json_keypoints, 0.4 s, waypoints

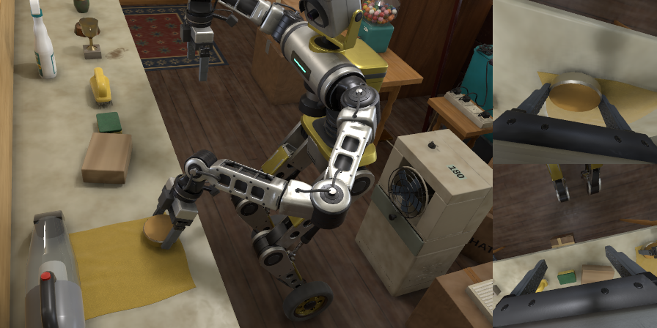R 383 -80 260, 0 0 -100, 0 100 0, 110. L 552 261 19, 42 0 -91, 0 100 0, 88. Camera 703 980 883, -33 -68 -65, -93 34 12
{"right": {"points": [383.1, -80.4, 380.3, 383.1, -145.4, 260.3, 383.2, -15.4, 260.3]}, "left": {"points": [501.9, 261.6, 127.7, 552.5, 315.4, 18.7, 552.2, 207.1, 19.0]}}

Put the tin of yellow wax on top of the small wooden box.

{"right": {"points": [383.0, -80.6, 380.4, 383.0, -145.5, 260.3, 383.1, -15.5, 260.4]}, "left": {"points": [507.3, 243.1, 196.8, 558.2, 293.9, 88.0, 558.0, 191.4, 88.3]}}
